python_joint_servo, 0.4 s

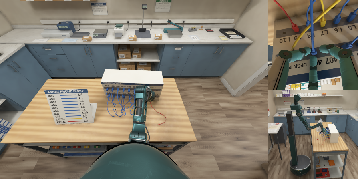R joints 6 23 94 -26 -95 -49, 631 -95 165, 74 1 -68, 45 74 50, 22, tips 0 -16 152, 23 13 152, -14 8 153. Torso joints 837. Base. Head 0 50. Camera 107 0 828, 64 0 -77, 0 -100 0
arm.servo_j([0.107, 0.400, 1.634, -0.454, -1.658, -0.856])
arm.gripper.move(0.022)
arm.move_thumb(0.000, -0.016, 0.152)
arm.move_index(0.023, 0.013, 0.152)
arm.move_middle(-0.014, 0.008, 0.153)
torso.move(0.837)
base.move(0.000, 0.000, 0.000)
head.move(0.000, 0.872)

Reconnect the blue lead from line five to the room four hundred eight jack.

arm.servo_j([0.062, 0.382, 1.637, -0.557, -1.637, -0.845])
arm.move_middle(-0.014, 0.008, 0.152)
